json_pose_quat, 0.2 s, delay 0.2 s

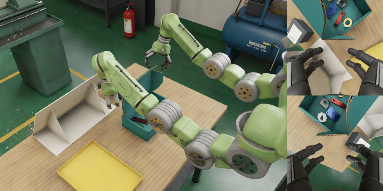R 704 -198 222, 14 21 -97, 75 61 24, 60, tips 19 -38 139, 18 38 139, -18 38 139, -18 -38 138. L 706 133 223, 13 -21 -97, -75 62 -24, 60, tips 19 38 139, 18 -38 139, -18 -38 138, -18 38 138. Base. Camera 67 713 1018, 46 -58 -67, -78 -62 0
{"right": {"position": [0.704, -0.198, 0.222], "rotation": [0.019, 0.421, 0.898, 0.126], "gripper": 0.060, "thumb": [0.019, -0.038, 0.139], "index": [0.018, 0.038, 0.139], "middle": [-0.018, 0.038, 0.139], "ring": [-0.018, -0.038, 0.138]}, "left": {"position": [0.706, 0.133, 0.223], "rotation": [0.017, -0.417, 0.900, -0.123], "gripper": 0.060, "thumb": [0.019, 0.038, 0.139], "index": [0.018, -0.038, 0.139], "middle": [-0.018, -0.038, 0.138], "ring": [-0.018, 0.038, 0.138]}, "base": [0.000, 0.000, 0.000]}

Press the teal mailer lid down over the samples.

{"right": {"position": [0.692, -0.160, 0.207], "rotation": [0.025, 0.408, 0.904, 0.129], "ring": [-0.018, -0.038, 0.139]}, "left": {"position": [0.693, 0.097, 0.208], "rotation": [0.028, -0.406, 0.905, -0.126], "thumb": [0.018, 0.038, 0.139], "index": [0.018, -0.038, 0.138], "ring": [-0.018, 0.038, 0.139]}}
